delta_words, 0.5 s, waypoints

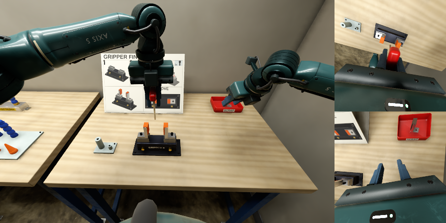R 241 299 425, -13 85 52, 97 1 22, 38. L -41 242 345, 0 100 0, 100 0 6, 17. Base. Head -8 39. Camera 469, 0 63 78, 100 0 0

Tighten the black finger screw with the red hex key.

L right 58 down 34 near 1 ccw 1 close 17 E499499
